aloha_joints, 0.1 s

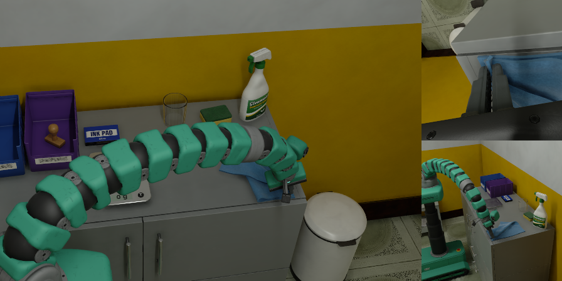R joints 53 28 10 7 7 15 -77, 372 -742 26, 22 -31 -92, 4 95 -31, 4. Torso joints 399. Camera -770 -154 1394, 70 -20 -69, -21 -98 8
[0.924, 0.483, 0.176, 0.130, 0.118, 0.264, -1.347, 0.04, 0.399]

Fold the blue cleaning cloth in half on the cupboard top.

[0.924, 0.482, 0.176, 0.131, 0.117, 0.263, -1.347, 0.20, 0.399]
